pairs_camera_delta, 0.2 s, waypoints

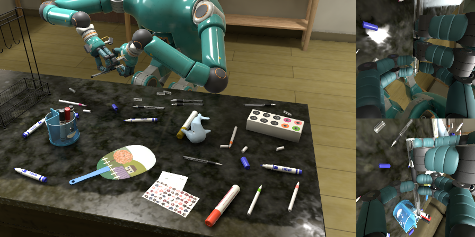R -272 -187 1425, 49 87 -1, 50 -29 -81, 3, tips 0 -10 129, 12 9 130, -12 10 130. L -243 -211 1459, -50 30 81, -50 -87 1, 9, tips 0 14 128, 12 -12 130, -12 -12 130. Base. Camera 1277, 0 -82 -57

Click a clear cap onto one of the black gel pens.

R: position x=-1 y=+0 z=-1 rotation rx=+0.0 ry=+0.2 rz=+0.1 grip=-3 thumb thumb_x=+0 thumb_y=+14 thumb_z=-9 index index_x=+0 index_y=-12 index_z=-8 middle middle_x=+0 middle_y=-12 middle_z=-7 | L: position x=+1 y=+0 z=+2 rotation rx=+0.0 ry=+0.1 rz=+0.0 grip=+2 thumb thumb_x=+0 thumb_y=+2 thumb_z=+0 index index_x=+0 index_y=-2 index_z=+0 middle middle_x=+0 middle_y=-2 middle_z=+0 | base forward=+0 left=+0 turn_left=+0.0
